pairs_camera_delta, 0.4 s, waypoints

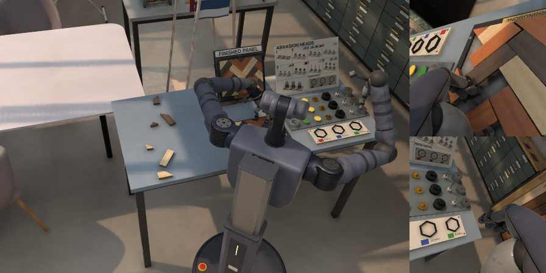R 733 -169 1839, -5 69 72, 47 -62 63, 96, tips 15 -12 123, 21 106 124, 4 106 125, -13 107 122, -28 104 102. L 314 -90 2200, -5 69 72, -88 -38 30, 30, tips 16 -23 124, 24 -69 125, 6 -68 125, -10 -43 56, -22 -42 51. Base. Camera 1530, 5 -69 -72

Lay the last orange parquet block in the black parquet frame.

R: position x=+0 y=+0 z=+0 thumb thumb_x=+0 thumb_y=+0 thumb_z=+0 | L: position x=+0 y=+0 z=+0 rotation rx=+0.0 ry=-0.3 rz=-0.2 grip=+3 thumb thumb_x=+0 thumb_y=+2 thumb_z=+0 index index_x=+0 index_y=-3 index_z=+0 middle middle_x=+0 middle_y=-3 middle_z=+0 ring ring_x=+0 ring_y=+0 ring_z=+0 little little_x=+0 little_y=+0 little_z=+0 | base forward=+0 left=+0 turn_left=+0.0
